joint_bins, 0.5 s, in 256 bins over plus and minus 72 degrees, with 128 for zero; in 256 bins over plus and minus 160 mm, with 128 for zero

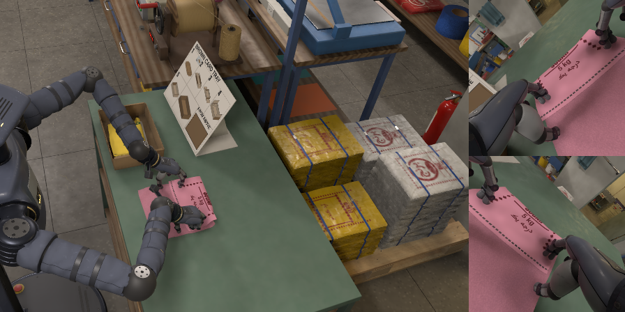R joints 78 35 -97 100 40 -60 71, 583 -85 857, 3 2 -100, 98 19 3, 55, tips 15 12 124, 24 82 126, 7 82 126, -10 40 66, -21 39 60. L joints 92 35 -117 105 41 -54 88, 573 117 858, 3 -2 -100, -100 9 -3, 56, tips 15 -11 124, 24 -82 125, 7 -82 125, -10 -41 66, -22 -39 59. Torso joints 679. Base. Camera 245 -1033 2270, 31 62 -72, 93 -34 11

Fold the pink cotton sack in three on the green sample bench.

126 127 128 126 127 129 128 147 128 128 128 128 128 128 128 128 128 128 128 128 128 128 128 126 127 128 126 127 129 128 148 128 128 128 128 128 128 128 128 128 128 128 128 128 128 128 128 128 128 128
